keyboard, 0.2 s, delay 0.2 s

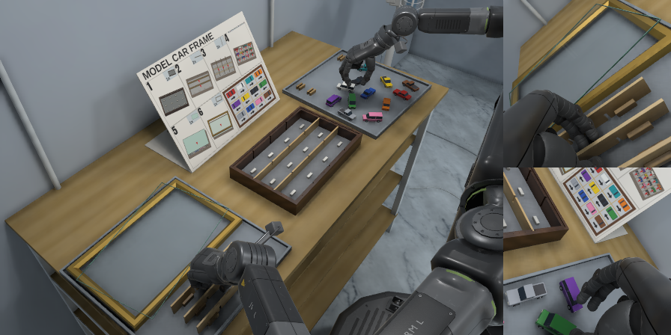R 310 775 1142, 0 100 0, -99 0 10, 27, tips 15 26 125, 24 68 125, 6 68 125, -10 40 66, -22 39 59. L -86 837 487, 0 100 0, 79 0 -61, 15, tips 15 -31 124, 23 -62 126, 6 -59 124, -10 -40 66, -22 -39 59. Base. Camera 868, -1 71 71, 100 1 0

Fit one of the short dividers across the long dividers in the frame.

R> x1 L> x10 thumb 0 -3 0 index 0 3 0 middle 0 4 0
